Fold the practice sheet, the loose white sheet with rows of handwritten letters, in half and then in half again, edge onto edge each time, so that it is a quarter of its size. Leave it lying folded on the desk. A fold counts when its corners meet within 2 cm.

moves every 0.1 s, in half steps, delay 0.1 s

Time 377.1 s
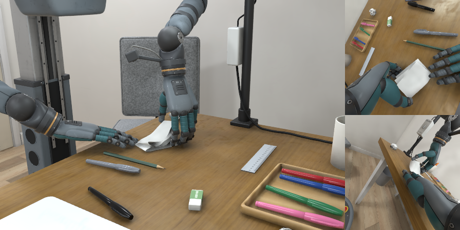C517 R450592460527596507593472525030t555604574i527643597m504653602r482645597l460623585e360518455 L495574468481592536461460583072t515497624i521410625m504409625r488409621l473410609e516490527

hold
L498506505i500498500
R496510500 L498506505
hold
hold
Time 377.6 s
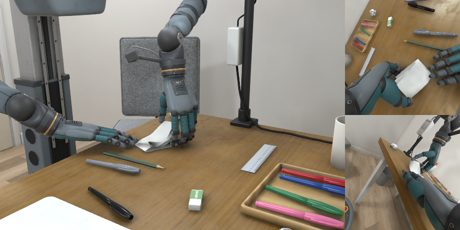C517 R450592460527596507593472525030t555604574i527643597m504653602r482645597l460623585e360518455 L495574467481592535461461583072t515497624i521411625m504410625r488409621l473410609e516490528

R494508501 L497502504500498500500i500497500m501498500
L495498504497496499500
L494498507496496497500
L493500510494496496500e503498507
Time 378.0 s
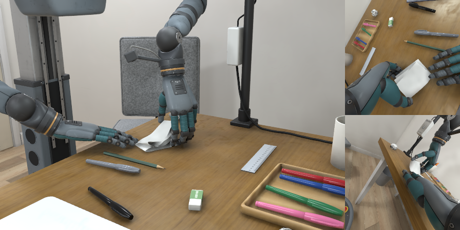C517 R450592460527596507593472525029t555604574i527643597m504653602r482645597l460623585e360518455 L495574468482593533459462583074t515497624i521409625m504409625r488409621l473410609e516490528

L494502511491498495500i500501500
L493502510491498495500m499501500
L493502512494498496500
L493502510494498496500
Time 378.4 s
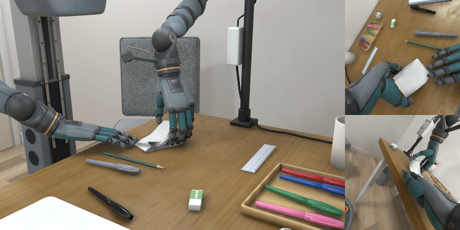C517 R450592460527596507593472525029t555604574i527643597m504653602r482645597l460623585e360518455 L493574469484595527456469584073t515497624i521409625m504409625r488409621l473409609e517490531

L496504506495498498500
L497506504
L499506503
R496510500 L497508504
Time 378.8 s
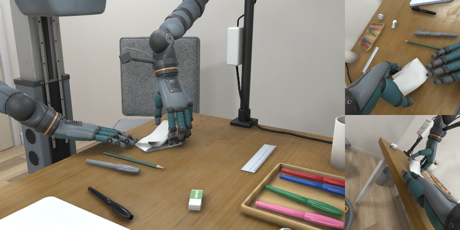C517 R450592460527596507593472525029t555604574i527643597m504653602r482645597l460623585e360518455 L493575470485596524455472584073t515497624i521409625m504410625r488409621l473409609e517492533

hold
Lm501499501
hold
R494508501
Lm501498501
